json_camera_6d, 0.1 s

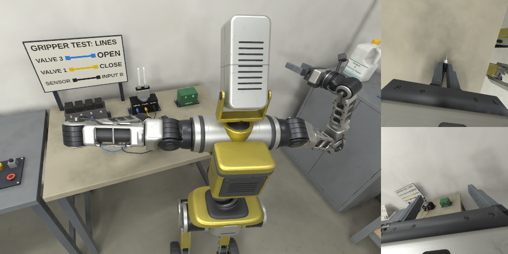R 431 -248 913, -56 -54 63, 80 -14 59, 110. L -136 91 1130, 32 55 78, 45 63 -63, 11. Base. Camera 860, 7 -73 -68
{"right": {"position": [0.431, -0.248, 0.913], "rotation": [0.227, -0.827, -0.514, 0.798, -0.145, 0.585], "gripper": 0.110}, "left": {"position": [-0.136, 0.091, 1.130], "rotation": [0.834, -0.550, 0.049, 0.454, 0.631, -0.630], "gripper": 0.011}, "base": [0.000, 0.000, 0.000]}

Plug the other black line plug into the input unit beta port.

{"right": {"position": [0.431, -0.248, 0.913], "rotation": [0.227, -0.827, -0.514, 0.798, -0.145, 0.585], "gripper": 0.110}, "left": {"position": [-0.134, 0.084, 1.127], "rotation": [0.834, -0.550, 0.049, 0.453, 0.631, -0.630], "gripper": 0.000}, "base": [0.000, 0.000, 0.000]}
